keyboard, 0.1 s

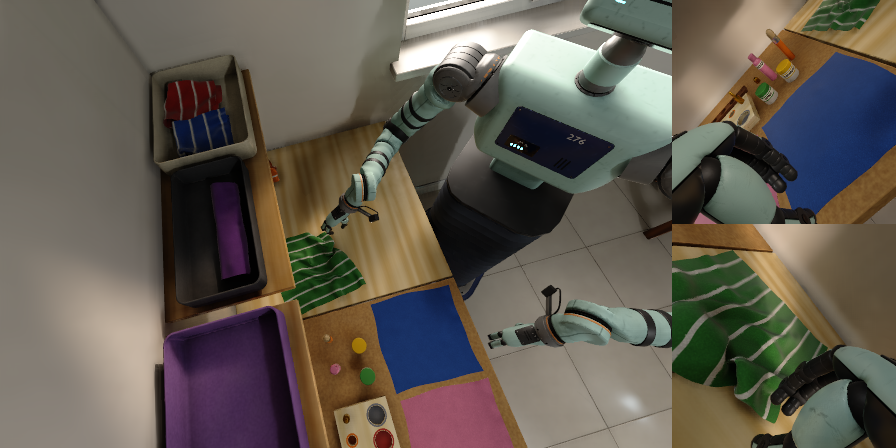R -58 896 371, 0 100 1, -92 0 -38, 27, tips 13 19 105, 18 59 105, 3 59 105. L 360 833 40, 0 100 0, 95 0 30, 25, tips 13 -20 104, 18 -58 105, 3 -58 105. Base. Camera 955, -6 92 40, 100 7 0

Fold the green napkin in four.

R> a6 r1 w14
